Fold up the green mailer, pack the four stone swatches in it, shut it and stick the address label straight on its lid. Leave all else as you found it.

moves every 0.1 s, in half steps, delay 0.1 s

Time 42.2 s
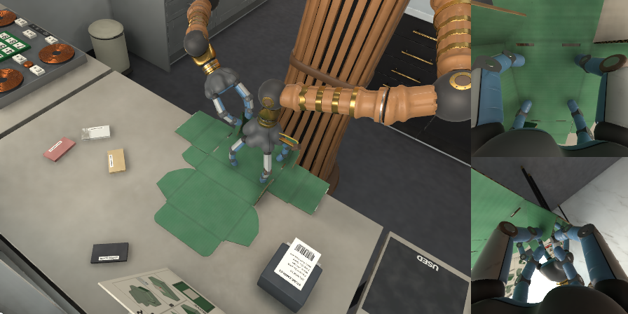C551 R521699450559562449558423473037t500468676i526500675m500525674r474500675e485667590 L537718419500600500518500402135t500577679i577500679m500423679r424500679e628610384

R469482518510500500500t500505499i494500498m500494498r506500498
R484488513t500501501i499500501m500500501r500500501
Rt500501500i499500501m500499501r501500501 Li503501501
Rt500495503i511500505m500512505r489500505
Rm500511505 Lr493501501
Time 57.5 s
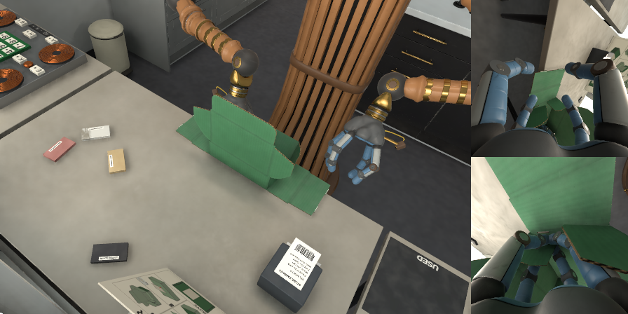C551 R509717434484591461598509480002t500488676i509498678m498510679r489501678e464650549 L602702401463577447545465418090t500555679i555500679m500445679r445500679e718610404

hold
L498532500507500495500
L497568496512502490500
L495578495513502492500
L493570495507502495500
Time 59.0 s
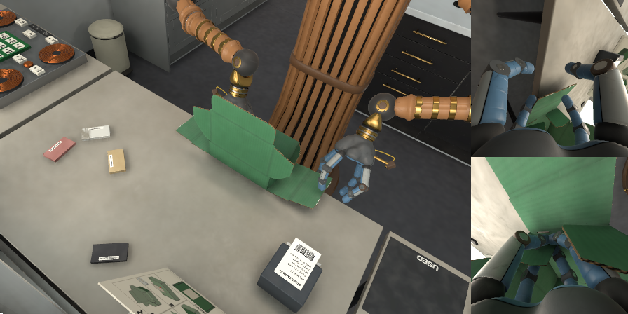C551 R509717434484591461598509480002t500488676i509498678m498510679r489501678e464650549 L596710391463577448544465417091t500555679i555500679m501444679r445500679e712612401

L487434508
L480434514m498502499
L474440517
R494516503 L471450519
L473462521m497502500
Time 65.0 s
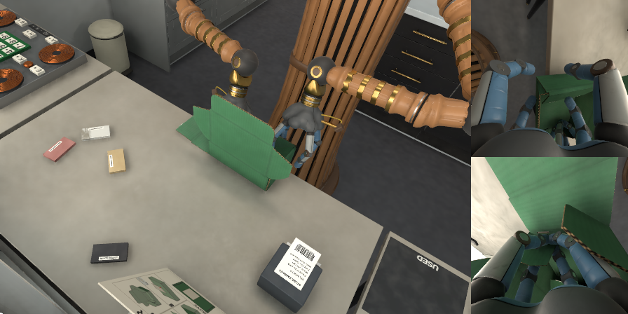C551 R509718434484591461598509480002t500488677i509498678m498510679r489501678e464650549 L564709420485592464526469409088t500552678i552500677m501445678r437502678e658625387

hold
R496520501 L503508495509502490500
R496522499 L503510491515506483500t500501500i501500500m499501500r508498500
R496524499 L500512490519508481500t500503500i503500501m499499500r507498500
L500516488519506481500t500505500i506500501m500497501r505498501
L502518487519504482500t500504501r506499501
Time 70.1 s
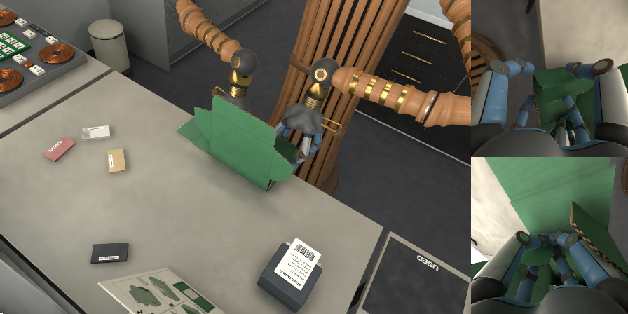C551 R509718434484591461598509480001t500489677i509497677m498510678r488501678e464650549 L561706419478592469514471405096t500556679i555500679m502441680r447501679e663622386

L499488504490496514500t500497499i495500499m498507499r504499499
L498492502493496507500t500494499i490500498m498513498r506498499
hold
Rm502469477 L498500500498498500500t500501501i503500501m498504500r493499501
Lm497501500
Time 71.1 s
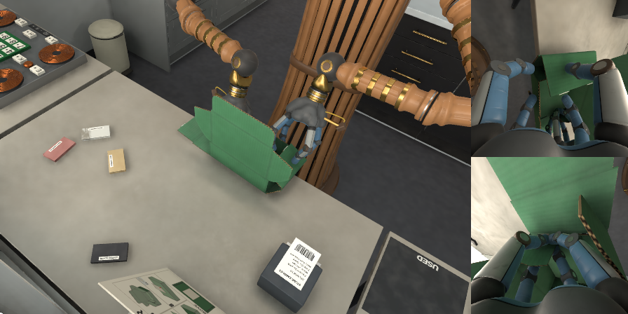C551 R509718434484591461598509480001t500489677i509498677m498510678r488501678e464650549 L561703419472588461520466408089t500555679i554500679m501446679r446500679e663624387

L503496491503498495500t500509500i508500500m496492500r493500500
L508492486507494491500t500504500i502500500m496497500r498500500
L507492483511496492500t500506500i506500500m497493500r494500500
L505496479513500496500t500501500i503500500m498496499r497500500
L504498477514500500500t500506500i509500500m499492499r491500500
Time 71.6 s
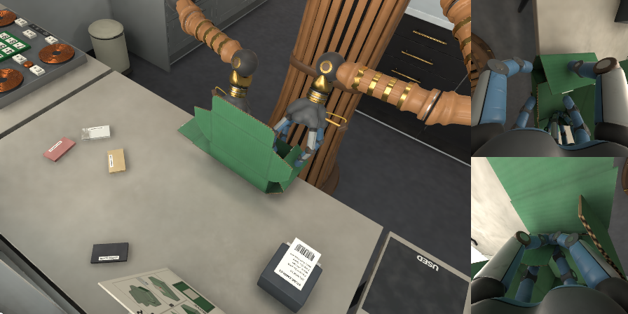C551 R509718434484591461598508480001t500489677i509498677m498510678r488501678e464650549 L562702416477591466520470407107t500562679i559500679m499436679r441500679e666620386

L505500479515500504500t500501500i503500500m499498499r497500500
L503504481516502509500t500506500i507500500m500496499r493500500
L502508486517502515500t500503500i503500500m499500500r497500500
L502512487517500517500t500508500i508500500m499496500r492500500
L502514489517500517500t500503500i503500500m499501500r497500500
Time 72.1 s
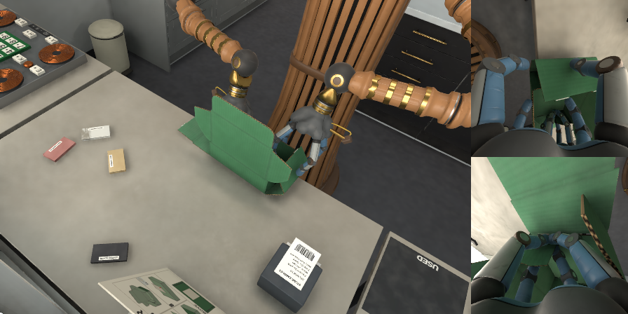C551 R509718434484591461598509480001t500489677i509498677m498510678r488501678e464650549 L563703412470593480520486403123t500568679i567500679m500425678r433500679e681620389

L499516492516500520500t500507500i508500500m499497500r492500500
L495518497514500522500t500503500i503500500m499500500r497500500
L492518501514500524500t500508500i508500500m498495500r492500500
L489520508516500524500t500503500i503500500m498498500r497500500
L484518515512500520500t500507500i508500500m498493500r492500500
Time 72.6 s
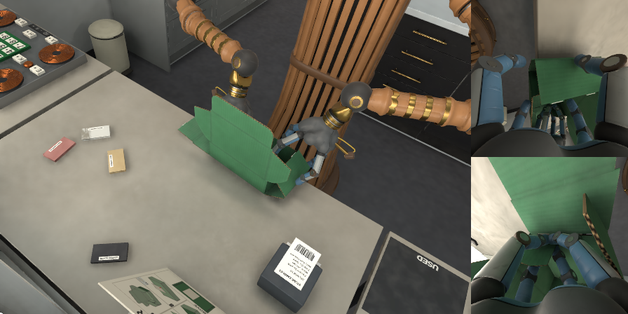C551 R509718434484591461598509480002t500488677i509497677m498510678r488501678e464650549 L563707411453588492522502403140t500581679i576500679m500421678r424500679e696626397

L480510524507500517500t500501501i504500500m498496500r496500500
L475504533502500514500t500503501i509500500m498490500r491500500
L474500539498500511500t500494501i503500499m500498500r497500499
L473498541495500509500t500491502i504500500m501499501r496500500
L472500539493498509500t500483503i499500500m502503501r502500500
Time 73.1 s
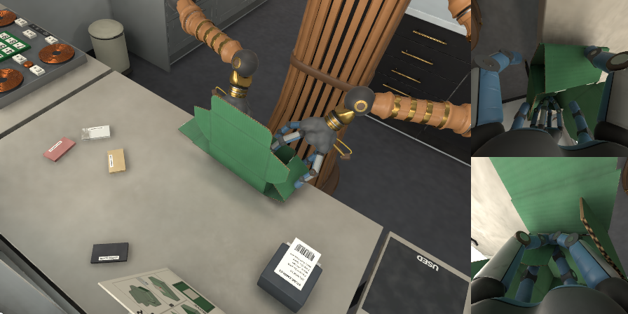C551 R509718434484591461598509480002t500488677i509497677m498510678r488501678e464650549 L559707415444582487527503404167t500599676i583500679m498413678r417500679e699638405

L476502537494496513500t500483502i498500500
L480502536495496517500t500474502i487500500m501513500r513500500
L486504535495494519500t500477502i491500500m499509500r509500500
L489506532497494519500t500477503
L495508529499492520500
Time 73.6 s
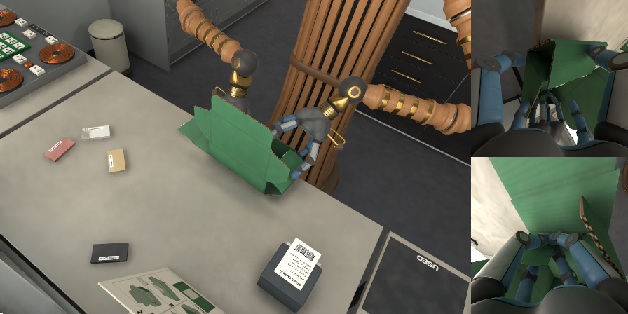C551 R509718434484591461598509480002t500488677i509497677m498510678r488501678e464650549 L555705420436572473534494406158t500599676i575500679m502422679r426500679e701652418

L498510525501490520500
L502510522503490518500
L505510517504490513500
L508508509509496505500
L509506503513502494500
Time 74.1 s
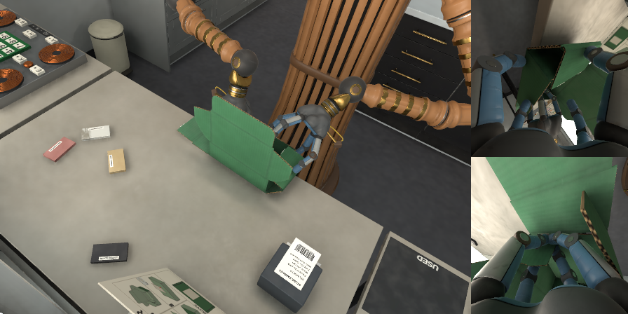C551 R509718434484591461598509480002t500488677i509497677m498510678r488501678e464650549 L556705423430561463541492409154t500595678i575500679m501421679r426500679e707659429

L510506500514504485500
L508506501513504482500e482474456
L504504501513506482500
L502504502511506484500
L501504504510504486500
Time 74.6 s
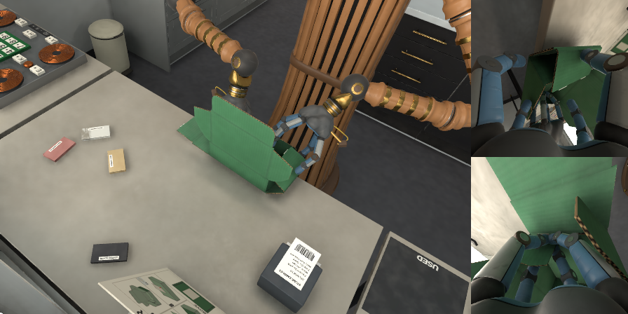C551 R509718434484591461598509480001t500488677i509497677m498509678r488501678e464650549 L559705421439573470536492407146t500588678i575500679m500423679r426500679e702651418

L499504504509504490500
L497502507507504495500
L497504507
hold
hold
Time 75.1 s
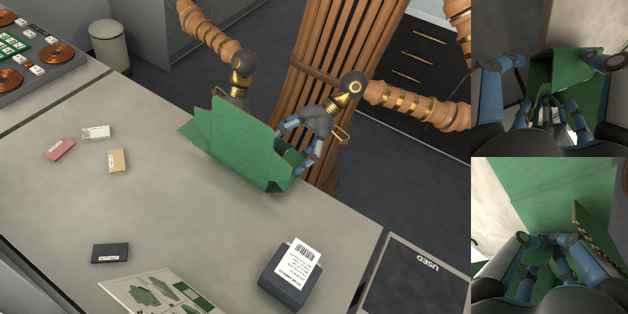C551 R509718434484591461598509480002t500488677i509497677m498509678r488501678e464650549 L559705420444578473534492406144t500587679i575500679m500423679r426500679e700649414

hold
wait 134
L498500498503504491500
L498494490501508480500t500492500i502500500m500498500r498500500
L500490486500508476500t500498500i508500500m500494500r492500500
L501488484498508476500t500505500i512500500m500491500r488500500
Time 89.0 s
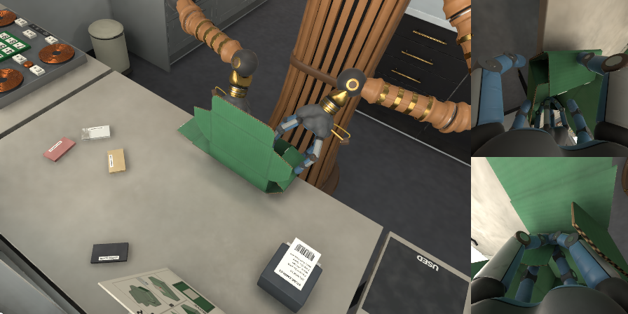C551 R509718434484591461598509480002t500488677i509497677m498509678r488501678e464650549 L560704418452584474529487405141t500581679i577500679m500420679r424500679e693644406

L509490480498506474500t500507500i511500500m500492500r489500500
L518492477499504472500m500494499
L524498474504504477500e483470474
L526506471512504486500e510474488
L524512474517502495500
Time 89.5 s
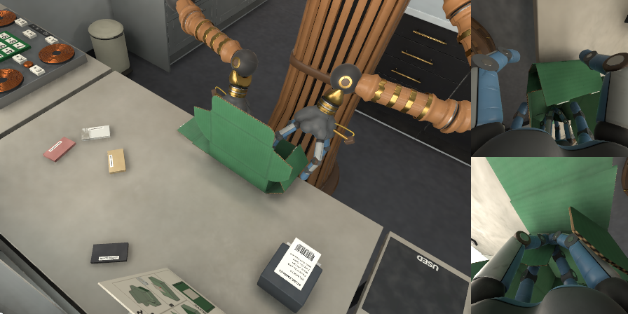C551 R509718434484591461598509480002t500488677i509497677m498510678r488501678e464650549 L565704412469593478521485404158t500588679i587500679m500410678r413500679e687635398

L521514478521502503500m499501500
L514516485522502512500m499502501
L507518491523502518500m499503501
L501518496522502523500
L498518500518500523500m500504500
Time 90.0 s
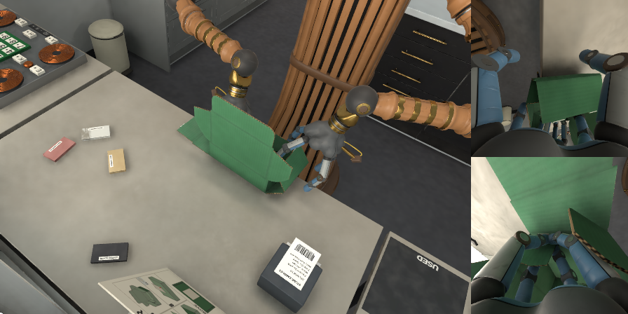C551 R509718434484591461598509480002t500488677i509497677m498509678r488501678e464650549 L568708408458591498520507402158t500588679i587500679m500410679r413500679e701635404

L495516507514498524500m499504500
L490512512512496524500m499504500
L488510512510496521500
L489508508505496515500
hold
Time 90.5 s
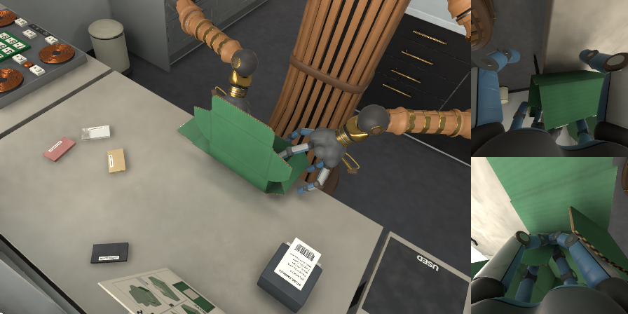C551 R509718434484591461598509480002t500488677i509497677m498509678r488501678e464650549 L566711411442581505519520404154t500588679i587500679m501414679r413500679e709641414

Lm497501501
L498500502
hold
L496500503
L486496513498498498500m497500500
L473492523493496497500
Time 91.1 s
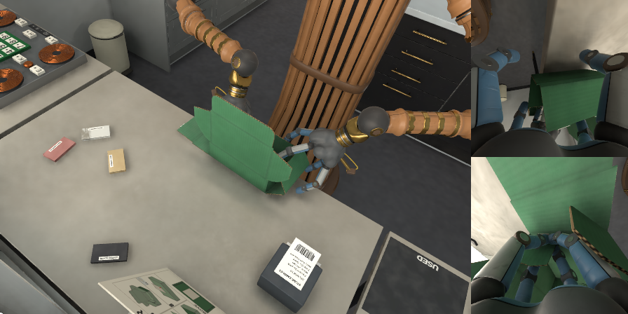C551 R509718434484591461598509480002t500488677i509497677m498509678r488501678e464650549 L564711412441581505519520404155t500588679i587500679m500414679r413500679e709643415

L468490528487496498500
L467488530484494499500t500498500i498500500m499499500r501500500
L469486530482490501500t500496500i496500500m500504500r504500500e470552527
L470484527483490505500t500491501i489500501m500512501r511500501e474554535
L472486525485490505500t500484501i478500500m499524500r523500500
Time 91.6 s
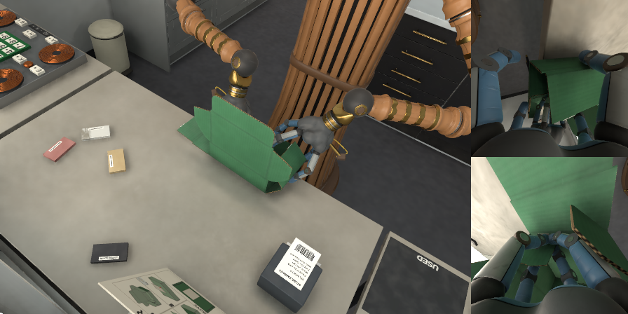C551 R509718434484591461598509480002t500488677i509497677m498509678r488501678e464650549 L556708418441580490525506403149t500585679i583500679m502416679r417500679e701654419

L471490521486492502500t500476499i467500497m497534497r533500497
L472494517490494504500t500479498i472500497r528500497
L480496514493494505500t500473495i473500494m496528494r527501494
L492498512491492510500m496525494r518501495
L502500510490490514500t500477497i488502497m496517497r507502498
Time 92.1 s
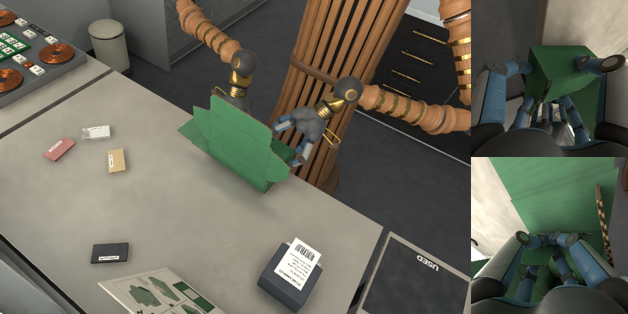C551 R509718434484591461598509480002t500488677i509497677m498509678r488500678e464649549 L552706422439577480530499405114t500574679i554497677m505440677r449496677e698661424

L506502509491490516500t500483498i500503500m495508499r498505500
L507502507493490515500t500489499i510504502m494497501r493508501
L511500504494492511500t500493500i516503503m493490502r491508501
L513500504495494507500t500496500i510501502m495494502r491502501
L513500504496494503500t500489499i495499499m498506499r503498499
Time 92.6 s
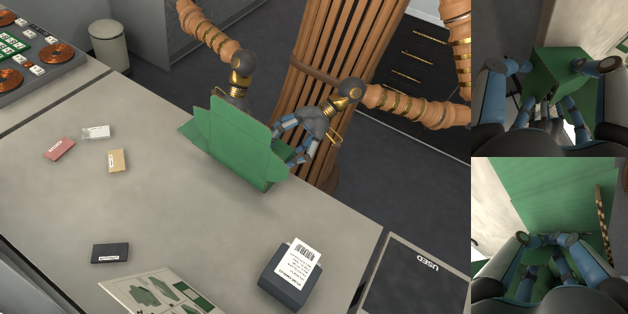C551 R509718434484591461598509480002t500488677i509497677m498509678r488500678e464650549 L555706423433568471537497407110t500567679i564501679m500437678r440502678e705663434

L512500500498496498500t500488499i489499498m500511499r508498499
L510502498501500492500t500489499i489500498m500512498r510499499e497498492
L507500495504504487500t500490499i490500499m499512499r510500499e486494476
L505500493504504485500t500489498i490500499m499513498r510500498e480490467
L505498495503504483500t500490498i491500498m499512498r510500498
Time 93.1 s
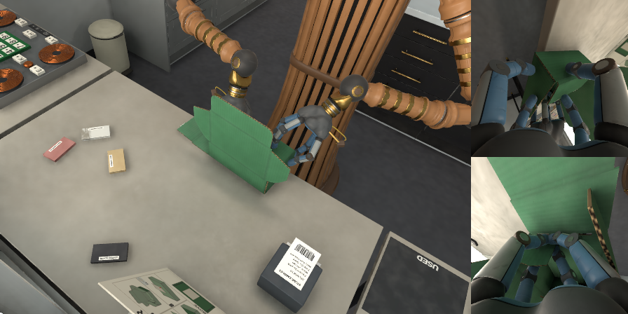C551 R509718434484591461598509480002t500488677i509497677m498509678r488500678e464650549 L558706422438574472536495407085t500553678i549500677m501449677r452500677e704662431

L504498497504504485500t500490499i492500499m499512498r509500499
L502498498502504489500t500491499i493500499m498511498r508500499
Lt500494499i498500500m498505499r502500500
Lt500493499i498500501m498506500r502500501
Lt500493499
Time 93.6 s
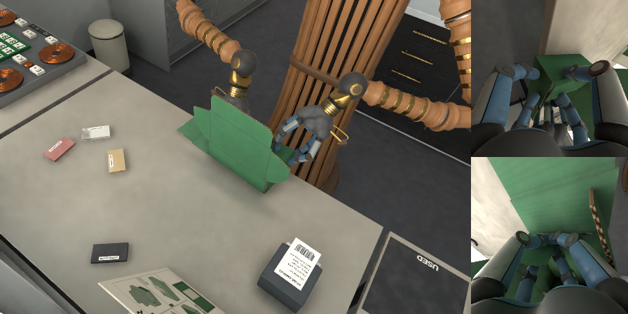C551 R509718434484591461598509480002t500488677i509497677m498509678r488500678e464650549 L559706421444579475533494406073t500548678i541500676m502456677r460500676e701660426

Lt500494499i500500501m498505500
L498502500500500498500t500496499i502500501m498502500r498500501
L500502498503502491500t500497499i504500501m498500500r496500501
L503502493507506485500t500498499i505500501m498499500r495500501
L503502491509508480500t500499500i505500501m499498500r495500501e469484461
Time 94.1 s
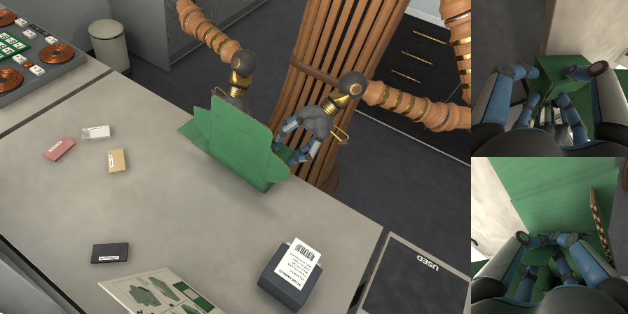C551 R509718434484591461598509480002t500488677i509497677m498509678r488500678e464650549 L559706421448583479530495405072t500547678i543500677m500455678r457500677e699658422

L503502493509508480500i504500501m500498501
L503502493508506478500t500501501i503500501r497500501
L501502494508506478500i502500501m500499501
L499502494506506477500t500501500i502500500
L499502494508506476500m499500500r499500500
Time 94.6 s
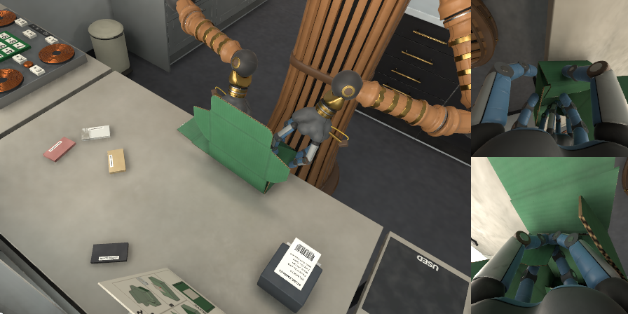C551 R509718434484591461598509480002t500488677i509497677m498509678r488500678e464650549 L561707419464593488523497403076t500547679i548500679m501452679r453500678e688653411

L499502494508504476500r499500500
L499502494506504477500
L499502492506502477500t500503501i502500501m500498500r497500501
L501504492508502476500r497501501
L503504491506502477500m500498500r497501501
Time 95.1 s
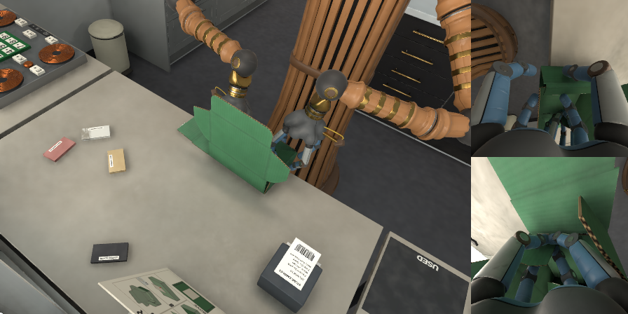C551 R509718434484591461598509480002t500488677i509497677m498509678r488500678e464650549 L561707418485599497519500402080t500550679i550500679m500450679r451499679e674648402

L503504491504502477500
L505508491504500477500r498502501
L505512491502500477500r499503500
L507514493501500480500
L507516495500500486500r500503500
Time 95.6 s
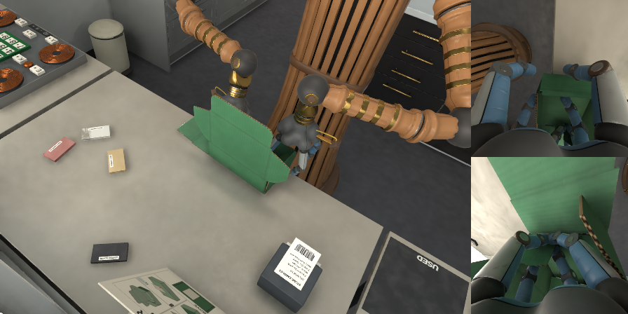C551 R509718434484591461598509480002t500488677i509497677m498509678r488500678e464650549 L563710415505600500518499402081t500550679i550500679m500449679r448500679e662644397

L508514497498498490500
L508512499r501502500
Lr502502500
L502502500500500498500
Lr503501499
